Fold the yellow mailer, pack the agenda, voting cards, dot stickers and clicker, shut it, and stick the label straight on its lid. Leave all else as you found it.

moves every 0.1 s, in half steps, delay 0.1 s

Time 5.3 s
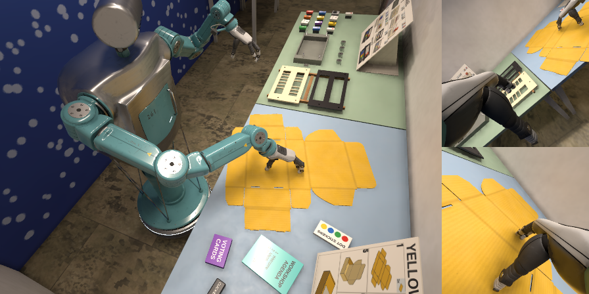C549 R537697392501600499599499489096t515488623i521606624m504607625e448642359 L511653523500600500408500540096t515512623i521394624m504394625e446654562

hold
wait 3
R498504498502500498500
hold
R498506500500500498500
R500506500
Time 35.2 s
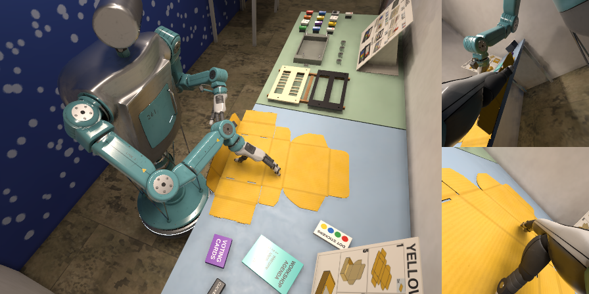C549 R513701398506600498591494460096t517463606i525631610m504636617e437656355 L478698460502597475493525597027t556396574i526359600m504348603e423682530

Lm500498497
L498502502m500498497
L496506503
L489510505
L487516504498500500500
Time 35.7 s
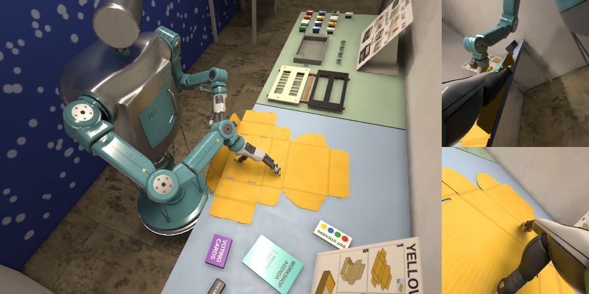C549 R513701398506600498591494460096t517463606i525631610m504636617e437656355 L478699460502597475493525596029t556396574i526359600m505345599e421682531

L485518504
L488520502498500500500m499501501
L490520503498500502500m500502502
L490522503498500502500m500502503
L490522503498500500500
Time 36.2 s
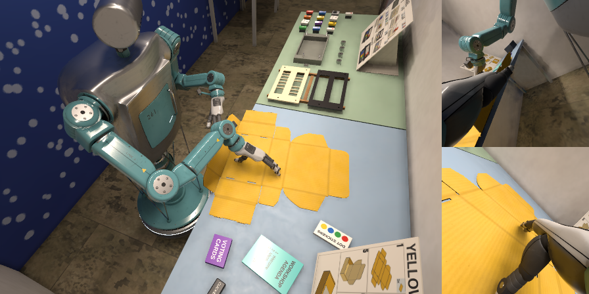C549 R513701398506600498591494460096t517463606i525631610m504636617e437656355 L475703461502596473493527596029t556396574i526359600m504346600e416680532

L492524503498500500500
L494524501498500500500
L494524501498500500500e481498492
L496520501
L498514500498500500500
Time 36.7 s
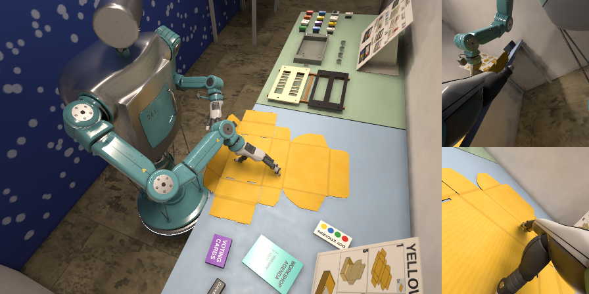C549 R513701398506600498591494460096t517463606i525631610m504636617e437656355 L472710461502596471493529595028t556396574i526359600m504347602e411679531

L500508500
hold
hold
L500494498
L501488496502500500500
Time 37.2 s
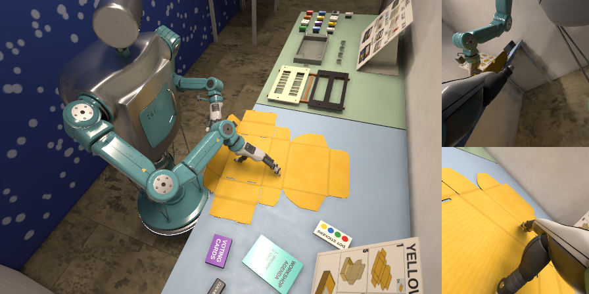C549 R513701398506600498591494460096t517463606i525631610m504636617e437656355 L472711462502595470493530595028t556396574i526359600m504347602e410679531

L501480494504500501500
L503476494504498501500
L507474495504498501500
L508474497504500501500
L510474497
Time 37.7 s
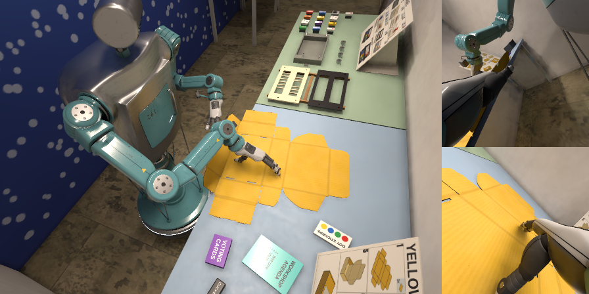C549 R513701398506600498591494460096t517463606i525631610m504636617e437656355 L473705460502596474493526596028t556396574i526359600m504347602e414680531

L515474496502500500500
L517476496504500501500
L517478496504500501500
L519480494504500501500
L521482493504500501500m500499499
